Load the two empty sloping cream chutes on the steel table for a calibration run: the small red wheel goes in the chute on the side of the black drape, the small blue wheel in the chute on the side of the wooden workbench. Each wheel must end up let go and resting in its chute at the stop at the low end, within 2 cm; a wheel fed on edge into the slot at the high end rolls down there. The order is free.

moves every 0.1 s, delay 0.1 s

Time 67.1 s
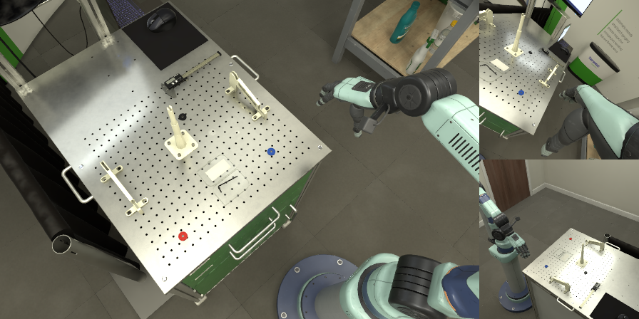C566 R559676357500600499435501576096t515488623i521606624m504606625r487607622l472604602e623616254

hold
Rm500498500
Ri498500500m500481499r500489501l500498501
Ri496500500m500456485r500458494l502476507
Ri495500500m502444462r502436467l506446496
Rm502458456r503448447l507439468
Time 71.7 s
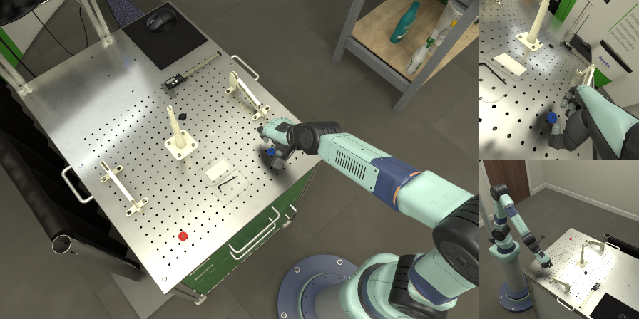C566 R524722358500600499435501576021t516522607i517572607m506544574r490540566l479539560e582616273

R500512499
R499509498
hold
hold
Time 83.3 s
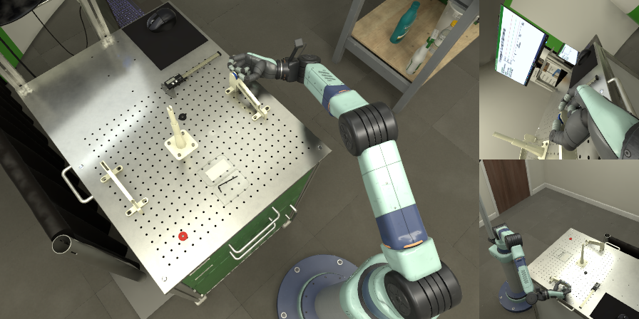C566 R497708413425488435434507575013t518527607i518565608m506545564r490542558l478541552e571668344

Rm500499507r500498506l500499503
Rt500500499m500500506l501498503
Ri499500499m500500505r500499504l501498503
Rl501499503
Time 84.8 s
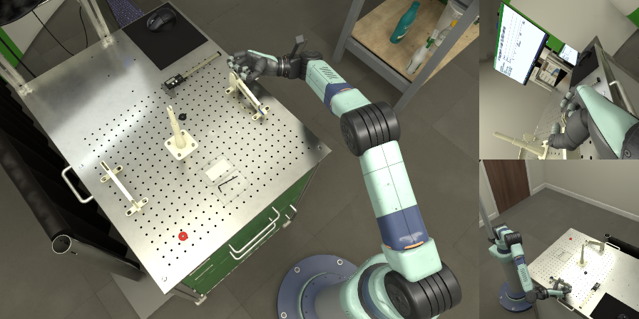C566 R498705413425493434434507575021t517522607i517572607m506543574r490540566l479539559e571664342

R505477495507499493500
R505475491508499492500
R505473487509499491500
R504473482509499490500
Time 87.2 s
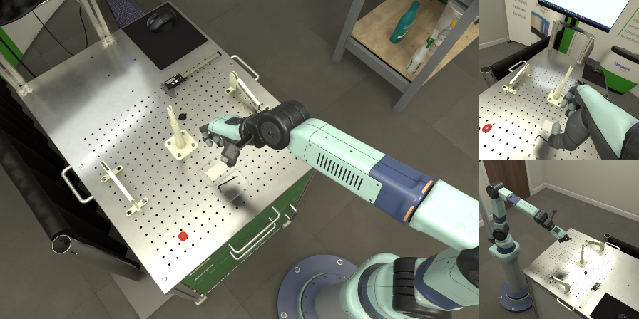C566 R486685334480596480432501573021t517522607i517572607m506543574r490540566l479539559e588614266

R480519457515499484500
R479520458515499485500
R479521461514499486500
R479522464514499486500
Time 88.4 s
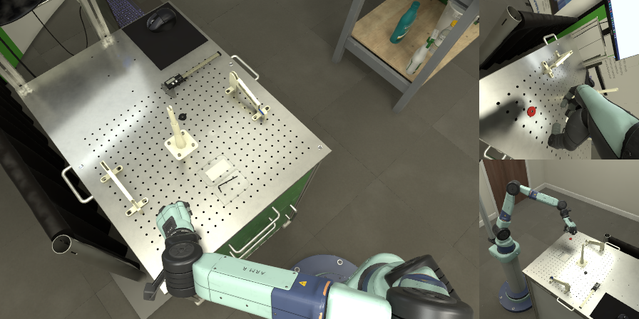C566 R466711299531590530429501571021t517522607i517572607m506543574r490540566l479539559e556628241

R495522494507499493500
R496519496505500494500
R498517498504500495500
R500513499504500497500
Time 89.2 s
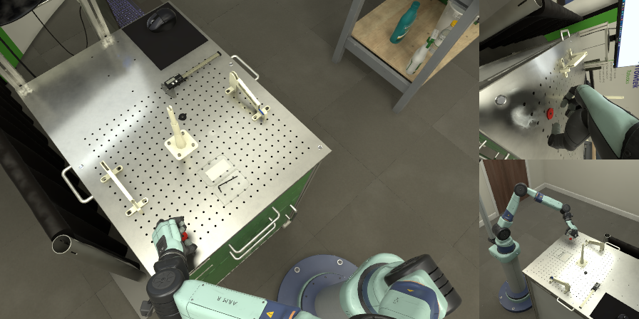C566 R464722296540582540429500570021t517522607i517572607m506543574r490540566l479539559e548635235

hold
hold
R500501500
R499503500
R499505500
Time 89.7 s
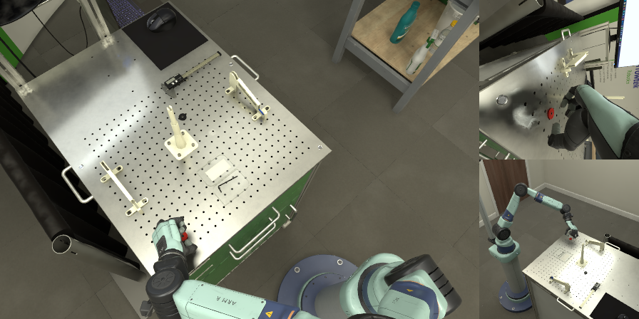C566 R464723296541582540429501570021t517522607i517572607m506543574r490540566l479539559e548636235

R499506500
R499506500
R499506500
R499505500
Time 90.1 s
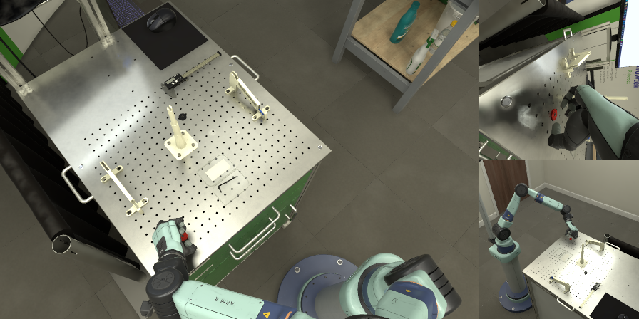C566 R464725296541582540429501570021t517522607i517572607m506543574r490540566l479539559e547637235

R499504500
hold
hold
hold
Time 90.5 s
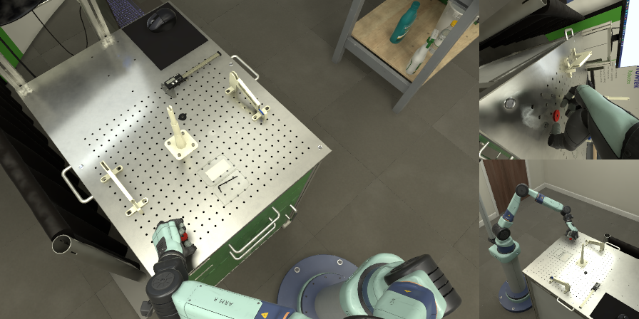C566 R464726296541582540429501570021t517522607i517572607m506543574r490540566l479539559e546637235

R500501500
R500502500
R500503500
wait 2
Rt500505500i500495501
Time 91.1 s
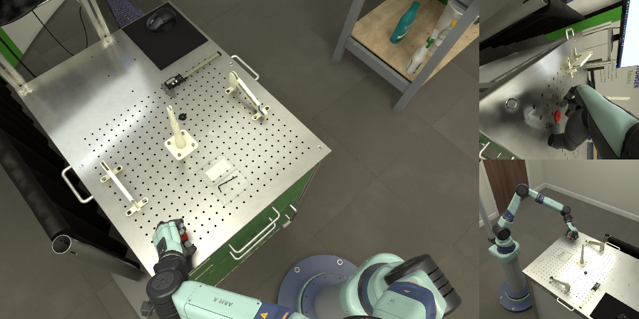C566 R464727296541582540429501570021t517522607i517572607m506543574r490540566l479539559e546637234

hold
hold
Rt500502500i501494500
hold
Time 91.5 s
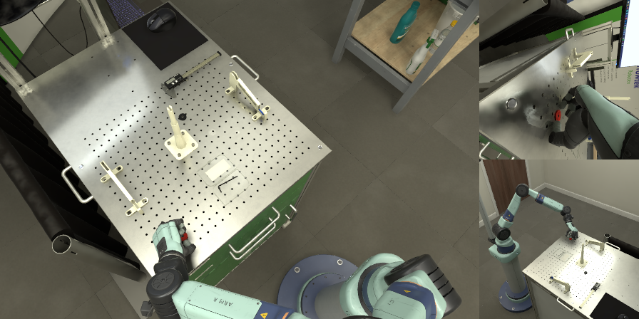C566 R464727296541582540429501570014t517526607i517567608m506543574r490540566l479539559e546637234

R500501500t501502500i501494500
Rt501503500i501495500
Rt500503500i500495500
Rt500500499i500498499
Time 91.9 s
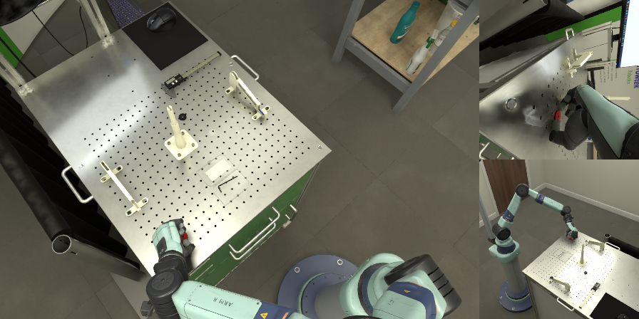C566 R464726296541582540429501570010t517528607i518562609m506543574r490540566l479539559e546637234

Rt500503498i501496497m500500498r500500498l500501498
Rm500500497r500500497l501500497
Rt500504498i501494498m500500497l501501497
Rm500500497r500500497l501501498
Rm500500497r500500497l500500498
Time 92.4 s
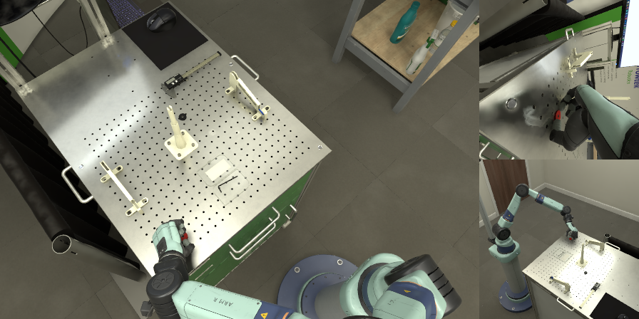C566 R464727296541582540429501570009t517529607i518563608m506544571r490540563l479540556e546637234

Rm500500497l500500498
Rm500500497r500500497l500500498
hold
R500497500m500500497r500501498l500501498
R501494500
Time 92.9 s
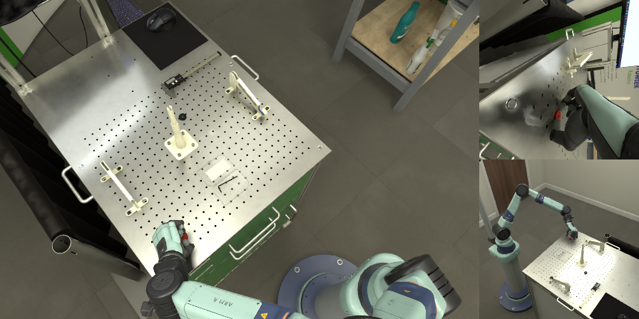C566 R464726296541582540429501570009t517529607i518563609m506544567r490540559l478540553e546637234

R500490500i501494497m500501499r500501499
R500489500t500502500i500497499r500501500l500500501
R499489500t500502500i500498500
R500490500t500504502i500497502m500499509r500499508l501498507
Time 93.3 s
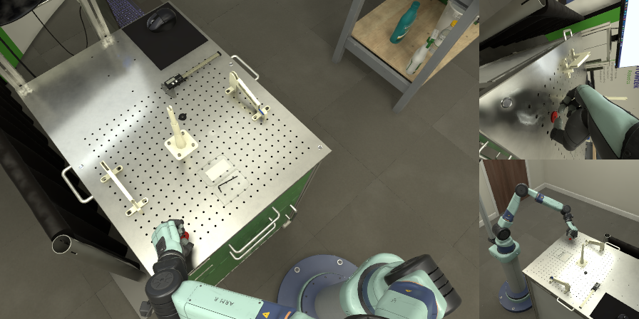C566 R464723296541582540429501570003t517532605i519556606m506544565r490542558l478541553e547636235

R500493500t500504501i500497501
Rt500504501i500496501
Rt500504500
hold
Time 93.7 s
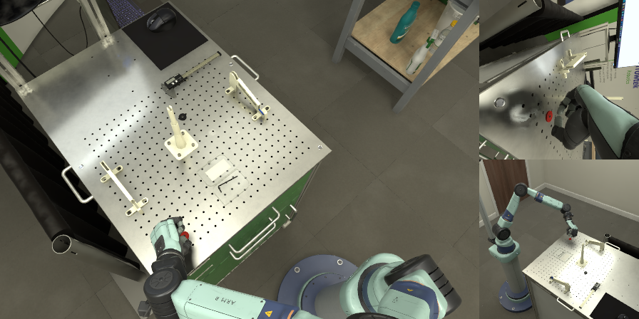C566 R464721296541582540429501570000t517536607i519553608m507543573r490540566l479539559e548635236

Rt500489500i498516500
Rt500485500i498520499
R501500500499500501500
R501500500499500502500t499492501
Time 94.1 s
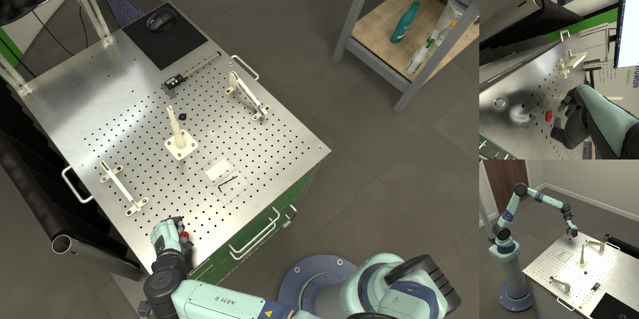C566 R464721296541582540429501570014t517527607i517568608m506543574r490540566l479539559e548635236

R502500501498500503500t499497500
R502500501498500503500
R502501501498500504500
R502502501498500504500
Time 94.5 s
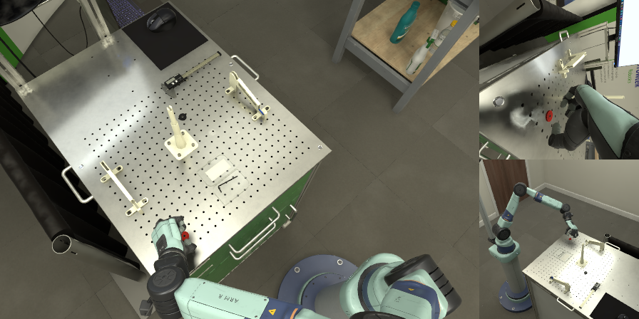C566 R464721296538584538429500570020t516522607i517572607m506543574r490540566l479539559e550634236

R502504501498500504500
R503505501498500504500
R503506501498500504500
R502505501498500503500
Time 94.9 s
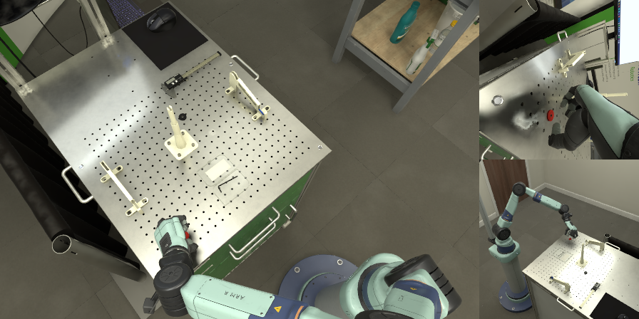C566 R465723297533587536429498570020t516522607i517572607m506543574r490540566l479539559e551632236

R501505501498500503500
R501505501
R501505501
R500505500
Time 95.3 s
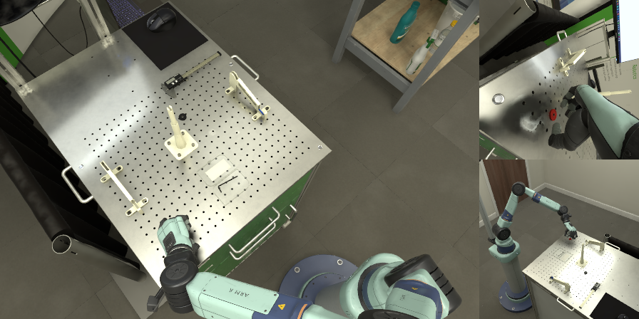C566 R465724297530589534429497570020t516522607i517572607m506543574r490540566l479539559e552632237

R500505500
hold
R500502500
hold
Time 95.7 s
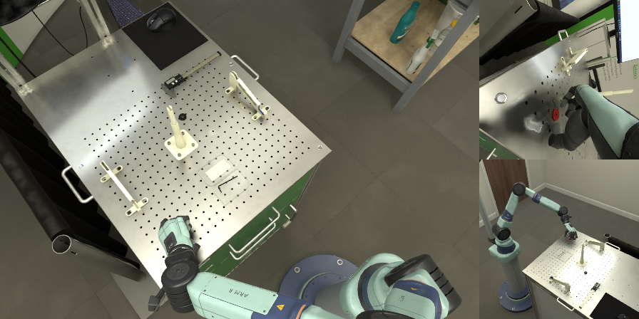C566 R466726297530589534429497570020t516522607i517572607m506543574r490540566l479539559e551633236

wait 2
R500501500
R500503500
R500504499
R500504499
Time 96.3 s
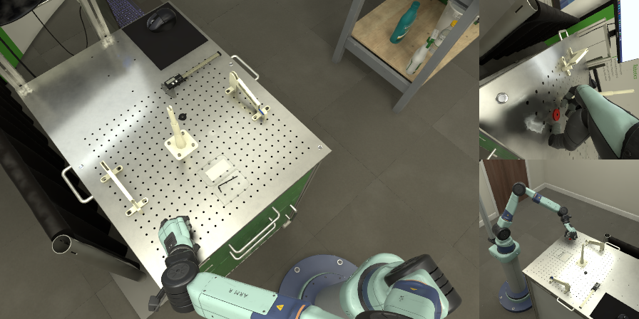C566 R466727297530589534429497570020t516522607i517572607m506543574r490540566l479539559e551633236

hold
R500502500t501505500i500495500
hold
hold
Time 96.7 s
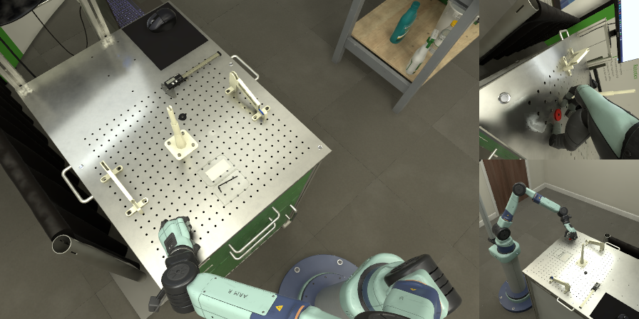C566 R465727297530589534429497570017t515524606i517569607m506543574r490540566l479539559e551633236

Ri501495500
hold
Rt502502500i501496500
Rt502503500i500496500
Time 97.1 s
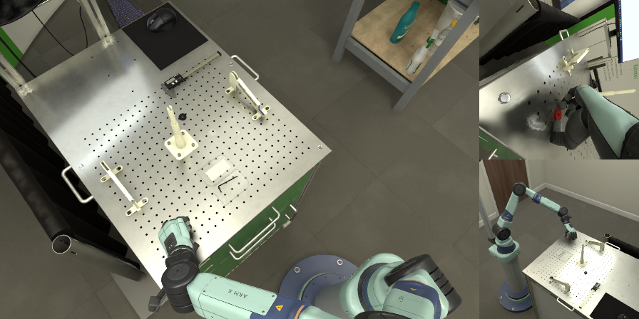C566 R465727297530589534429497570012t516527606i518564607m506543574r490540566l479539559e551633236

Ri500496501
Rt501499500i500500501
Rt501501499i500499499m500500499r500500499
Rt501503499i501497499m500500497r500500497l500500498
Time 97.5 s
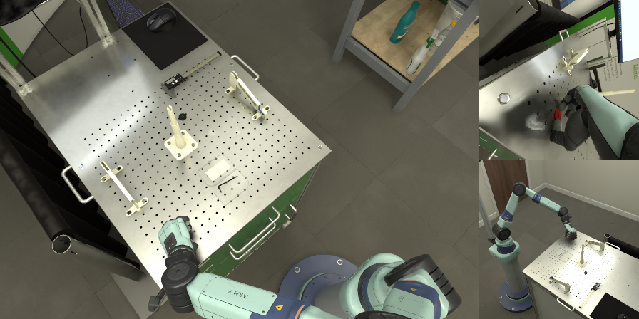C566 R465727297530589534429497570010t517528606i518562608m506543574r490540566l479539559e551633236

Ri500497499l501500497
Rt501503499m500500497r500500497
Rm500500497r500500497l501501497
Ri501496498m500500497r500500497
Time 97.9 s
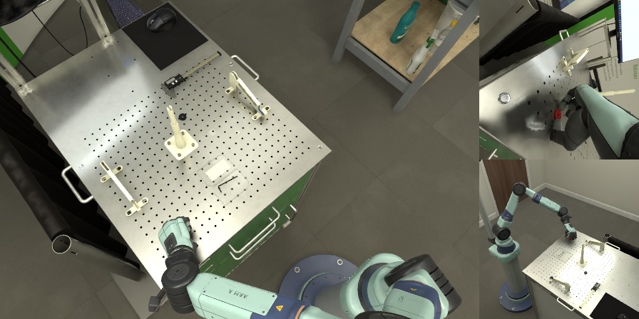C566 R465727297530589534429497570009t517529606i518563608m507543570r490540563l479539557e551633236

hold
Rt500502499m500500497r500500497l500500498
R500498500
R500494500
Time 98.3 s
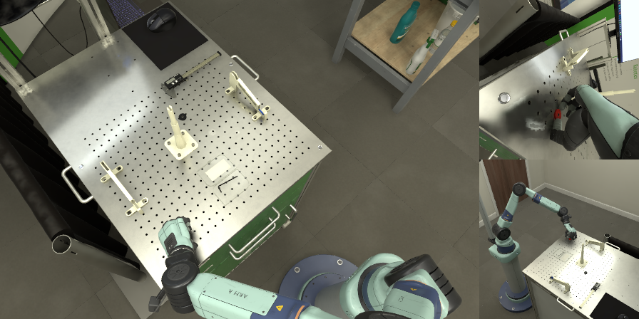C566 R465727297530589534429497570009t517530606i518564608m507543567r490540559l479540554e551633236

R500491501t500501499m500501498r500501499l500501499
R499489501t500500499m500501500l500501500
R499489500m500500501r500501501l500501501
R500490500i500497499m500500502
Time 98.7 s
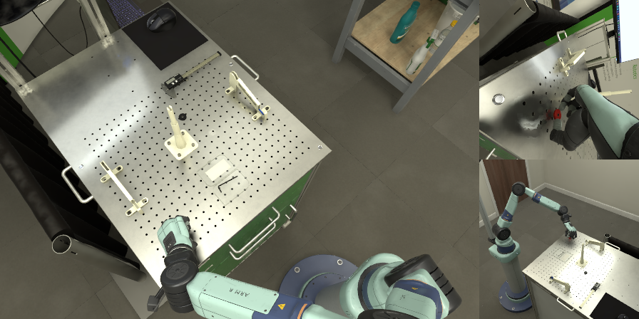C566 R465723297530589534429497570010t517529606i518563607m507544566r490541558l479541553e552632237

R500493500m500500502
hold
hold
hold
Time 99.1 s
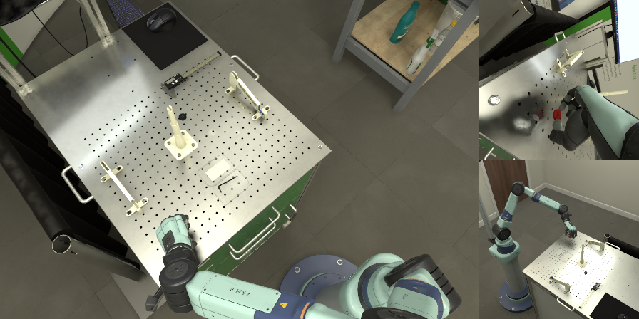C566 R465721297530589534429497570010t517529606i518563607m507544567r490541559l479541554e553631237

R500499500
R501498500
R500496500499500501500
R500494500498500502500
R499491501497500503500
R499488502497500504500
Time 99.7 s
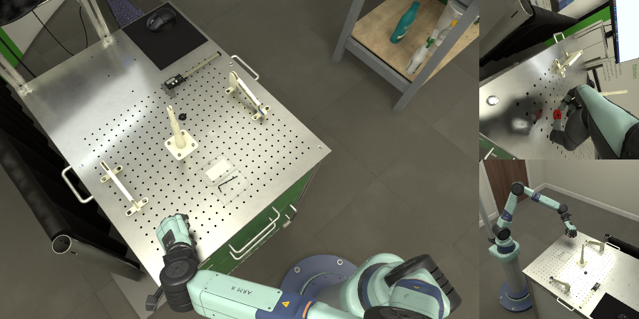C566 R465720297529590533429497570010t517529606i518563607m507544567r490541559l479541554e555630239

R499486503496500505500
R499484504494500506500
R498483504493500507500
R496482504492500508500
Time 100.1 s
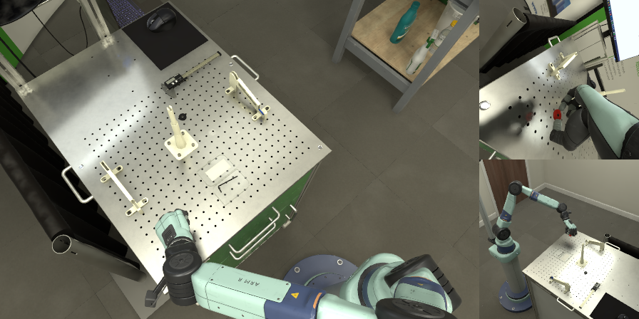C566 R465715298523593527429497571010t517529606i518563607m507544567r490541559l479541554e559626242

R494481505491501509500
R493480508491501510500
R491479509490501511500
R490479510489500512500
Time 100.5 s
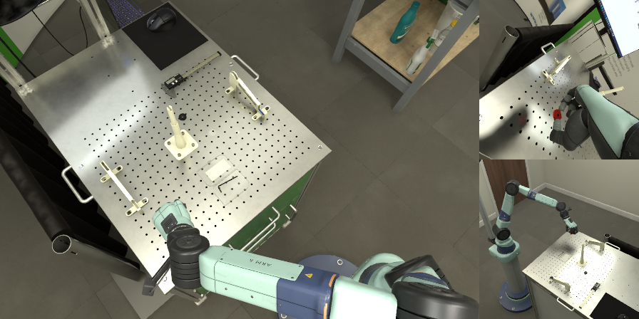C566 R462708300512598517430496572010t517529606i518563607m507544567r490541559l479541554e563623248

R488480512488501513500
R486482512488501513500
R484484514488501513500
R482485514487500514500
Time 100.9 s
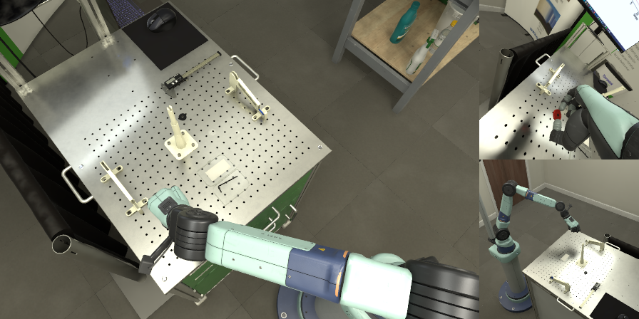C566 R458701303498600504431496573010t517529606i518563607m507544567r490541559l479541554e566621253

R481486516487500514500
R480488516487501514500
R478491517487501515500
R477494518486501515500t499502499i501496499r500500501l500499501
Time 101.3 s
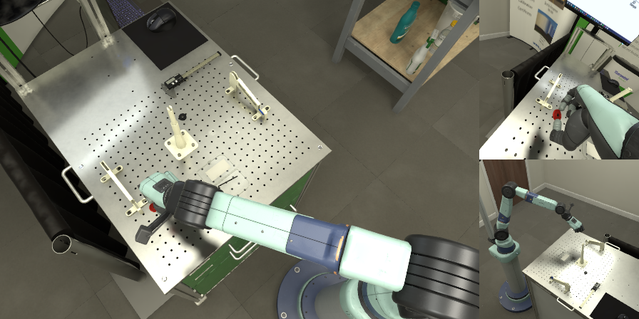C566 R449695309479597486433496574010t517529606i518563607m507544567r490541559l479541554e565621263

R477496519486501515500
R477496519486501515500t499503499m500500499r499500499l500500499
R478498519486501515500i501495498m500500498
R478499519486501515500r500501498
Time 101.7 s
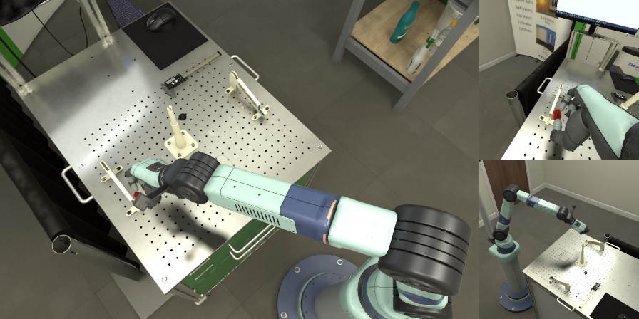C566 R442693314463589472434497575009t517529607i518563608m507544567r490541560l478540554e563622272

R479501519487501515500m500500498
R479503519487501515500t500503498r500501499l500501499
R480505518488501514500
R480506517488501513500
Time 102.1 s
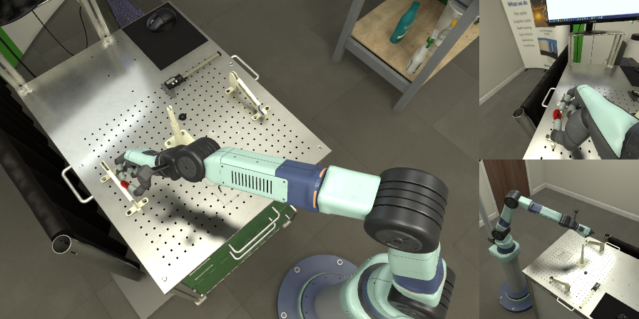C566 R433693321448574458435497576009t516529607i518563608m507544565r490542558l478541553e561625287

R481507516488500513500
R481508517488500513500
R482509516489501512500
R483509515490501511500
